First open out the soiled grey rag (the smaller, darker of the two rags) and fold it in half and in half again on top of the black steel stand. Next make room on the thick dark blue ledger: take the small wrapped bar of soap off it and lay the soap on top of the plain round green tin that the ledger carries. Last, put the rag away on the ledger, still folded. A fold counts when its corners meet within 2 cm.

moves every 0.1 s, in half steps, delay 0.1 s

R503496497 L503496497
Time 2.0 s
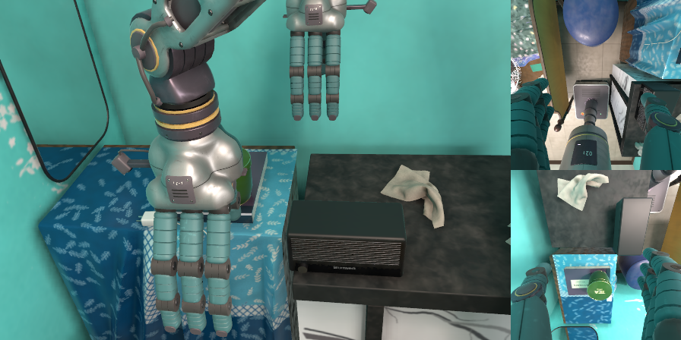C534 R525614504500600500482500402202t500381732i537616735m500616735r463616735e604475444 L470628385500600500518500598202t500620732i537383734m500383734r463383734e543484320

Li500497499r500497499
Li500483493r500483493
R501496497 Li500472487r500472487
L501498497i500463478r500463478
hold
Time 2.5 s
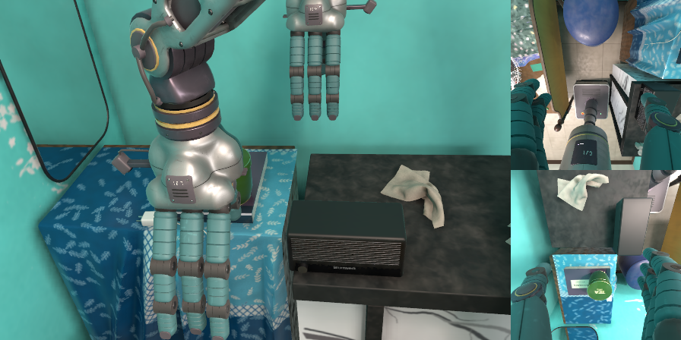C534 R525614504500600500482500402202t500381732i537616735m500616735r463616735e604475444 L470628385500600500518500598202t500620732i537356722m500383734r463356722e543484320

Li500480485r500480485
hold
hold
hold
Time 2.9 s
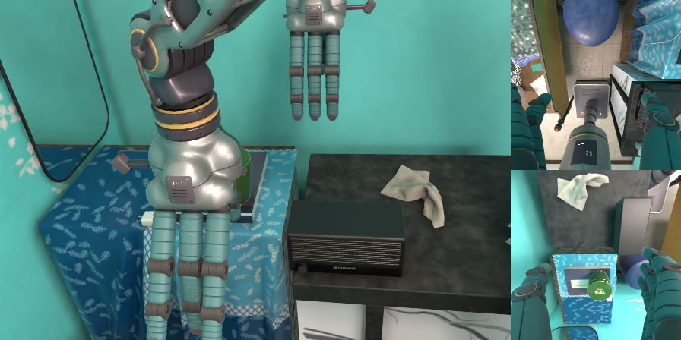C534 R525614504500600500482500402202t500381732i537616735m500616735r463616735e604475444 L470628385500600500518500598202t500620732i537337707m500383734r463337707e543485320

Ri500504499r500504499
Ri500517493r500517493
Ri500528487r500528487
Ri500537478r500537478
Ri500527482r500527482
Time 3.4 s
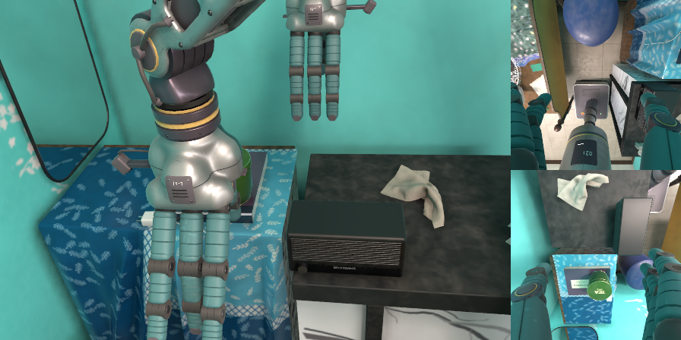C534 R525614504500600500482500402202t500381732i537638726m500616735r463638726e604475444 L470628385500600500518500598202t500619732i537337708m500383734r463337708e543485320

Ri500519485r500519485
Ri500510492r500510492
hold
Rt500501500 Lm500501500
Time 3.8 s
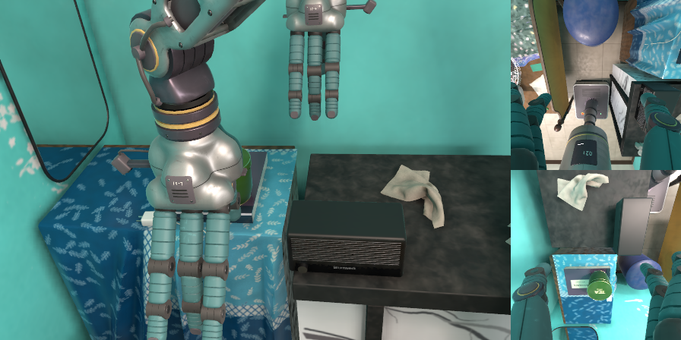C534 R525614504500600500482500402202t500380732i537664707m500616735r463664707e604475444 L470628385500600500518500598202t500619732i537337708m500383734r463337708e543485320

R508500499500504500500t500506500m500494500 L506496504500504500500t500494500m500506500
R520504502500512500500t500512500m500489500 L513498515501508502500t500488500m500512500
R532512509500522500500t500511500m500489500 L522500529501514502500t500489500m500512500
R542518512498530501500t500509499m500489499 L530502541503520501500t500491500m500511500
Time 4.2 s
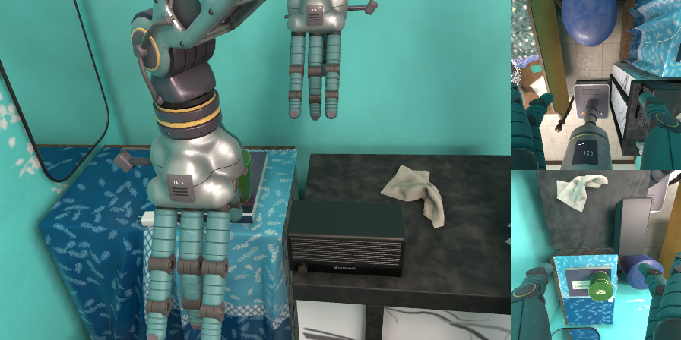C534 R527615504500600500476500403190t500389732i537664707m500607735r463664707e605475444 L471629387499600500522500598189t500611732i537337708m500393735r463337708e544485321

R549522514497536499500t500507499m500489499 L533502550503524501500t500493500m500511500
R551524515497536499500t500506500m500489500 L534504554501526502500t500494500m500511500
R549524516497536499500t500507500m500488500 L535504556501526502500t500494499m500511499
R551524515497536499500t500507500m500487500 L537504557503526501500t500493499m500511500
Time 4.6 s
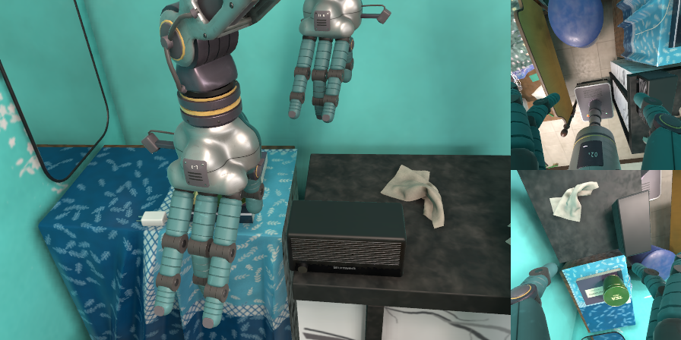C534 R536621508500600498452499412168t500398732i537664707m500594734r463664707e607476445 L478630398498600501539500592167t500602733i537337708m500407735r463337708e544486326

R550524513497536499500t500508500m500488500 L537504555504526501500t500492499m500512500
R550522513499534498500t500508500m500488500 L536502554504526501500t500492500m500513501
R550522513499534498500t500508499m500487500 L536502554503526501500t500491500m500512500
R550522513499536498500t500509499m500488500 L537504555503526501500t500491500m500512500
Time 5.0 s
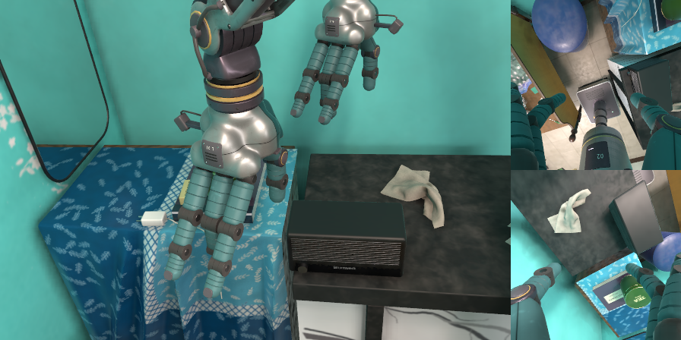C534 R546627511500600496431498428143t500407732i537664707m500578734r463664707e608476446 L485631411498600502556499583143t500593732i537337708m500422735r463337708e545487331

R552524517499536498500t500509500m500488500 L537504555503526501500t500490500m500511500
R551524515497536499500t500510500m500488500 L537504555504526501500t500490500m500512500
R550524513497534499500t500510500m500488500 L537504555504526501500t500490500m500512500
R550522513499534498500t500511500m500488500 L535504556503526501500t500490500m500512500e491520526
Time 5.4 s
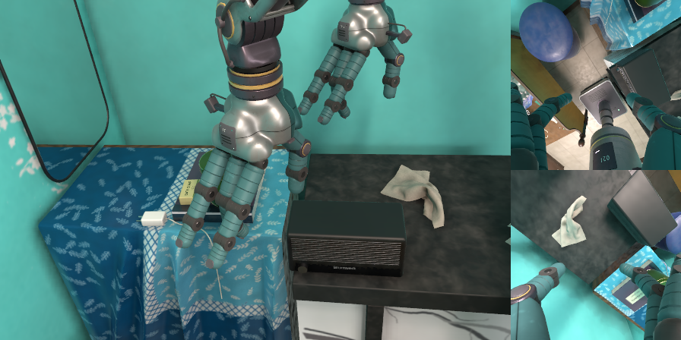C534 R557633515500600495414497450118t500417732i537664707m500563734r463664707e609477448 L493633423498600504572499570119t500583732i537337708m500436735r463337708e545490337

R550522513499536498500t500511500m500488500 L537502555503528501500t500490500m500512500
R551522515500536500500t500510500m500488500 L537504555503526501500t500490500m500512500
R549524516498536501500t500510500m500488500 L535504556504526501500t500490500m500512500
R551524515497534499500t500512500m500488500 L537504555504526501500t500488500m500512500
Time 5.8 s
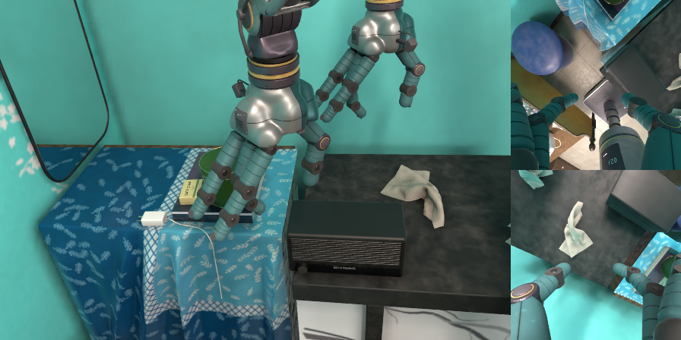C534 R567639519499600494403497474091t500429732i537664707m500549734r463664707e609478450 L500635435498600505584499554093t500571732i537337708m500450735r463337708e545493343

R551524515497534499500t500512500m500488500 L534504554505526503500t500488500m500513500
R550522513499536498500t500512500m500488500 L538508553504526501500t500488500m500513500
R550522513499536498500t500512500m500488500 L537510551503526501500t500488500m500513500
R549522514499536498500t500512500m500495500 L537510551503526501500t500488500m500506500
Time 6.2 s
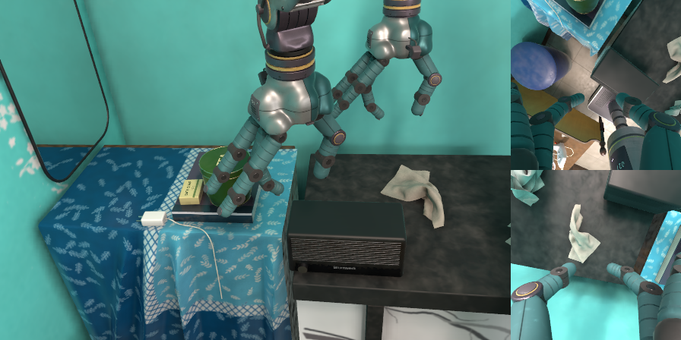C534 R577645522497600492400498501063t500443732i537664707m500534735r463664707e608480454 L507637447498600507593499536064t500558732i537337708m500466735r463337708e545497350

R551524515499536498500t500512500m500495500 L537514551504526501500t500488500m500505500
R551524515497536499500t500512500m500497500 L539518549504526501500t500488500
R548526512497534499500t500512500 L537520545504526501500t500487500
R546526513499534498500t500512500 L537520545506526500500t500487500
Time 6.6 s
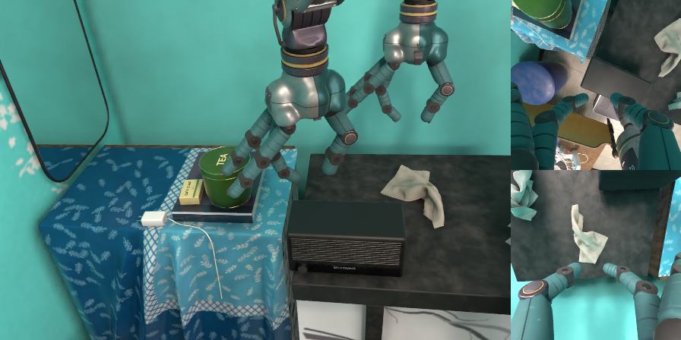C534 R586650525496600491403499525045t500455732i537664707m500528735r463664707e607483457 L514640457499600508598500520046t500546732i537337708m500472735r463337708e546501355

R541528510499536498500t500512500 L539524544508526498500t500492500
R534530508500536500500t500502499i500499501m500494498r500499501 L541526542506526498500t500496498i500501501m500509497r500501501
R525528507500536500500t500507497i500495504m500484495r500495504 L540528540506526498500t500497500i500499499m500500499r500499499
R522522503500536500500t500503500i500500499m500501500r500500499e481522521 L543532541506526498500t500497499m500502499e484544528
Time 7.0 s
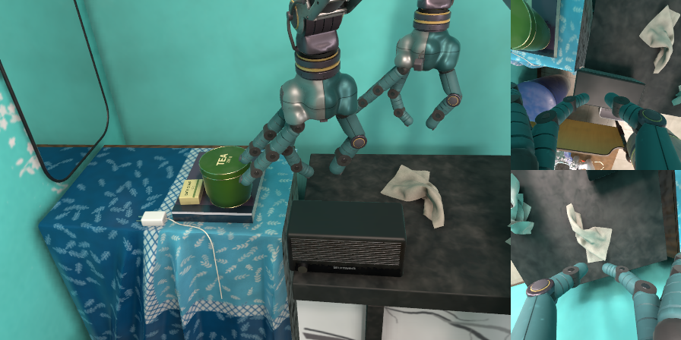C534 R594657529494599491415500552029t500467731i537664707m500524733r463664707e605487462 L523646468502599510600499497029t500534731i537337708m500476734r463337708e545508362

R517518501500536500500t500506499i500499500m500497499r500499500e482520516 L540534540508524498500t500493499i500503502m500507498r500503502e481546527
R515518500501534502500t500498502i500504497m500509503r500504497e487518517 L541536537507524496500t500489497i500508507m500515495r500508507
R512520498501534502500t500499501i500502499m500502501r500502499 L541536535508526498500t500499501i500497497m500495502r500497497
R513520500500536500500t500500501i500501499m500505502r500501499 L541536537506526498500i500494494m500490503r500494494
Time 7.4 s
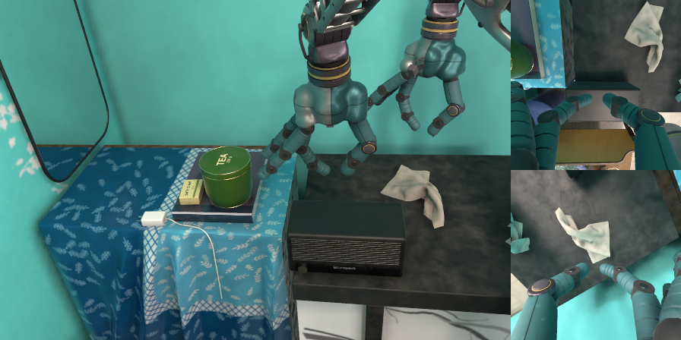C534 R597663529491599492432500573025t500470731i537664707m500523733r463664707e603490465 L531654477506599513598497478013t500527730i537345715m500485730r463345715e542517368

R513522500498536501500m500503501 L541536537506526498500i500494494r500494494
R510524499498536501500i500500499r500500499 L541536537506526498500i500494494r500494494
R510524499499534503500i500506494r500506494 L541536537508526498500i500496497r500496497
R508522498501534502500i500506494r500506494 L541536537508526498500i500496497r500496497
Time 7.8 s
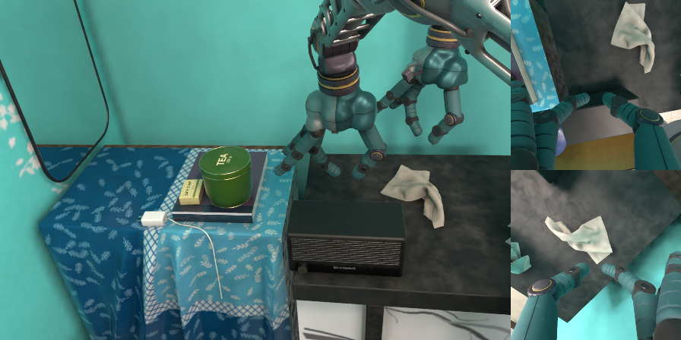C534 R599668530489599493454501589027t500471732i537658712m500526735r463658712e601493468 L540663486510599514591497459029t500530732i537344714m500473734r463344714e542526374

R510522497501536502500 L541536535506524498500i500496496r500496496
R508524498500536500500i500506494r500506494 L541536537506524498500i500494494r500494494
R508524499500536500500i500506494r500506494 L542538539508526498500i500494494r500494495
R508524499501536502500 L541538537508526498500i500495496
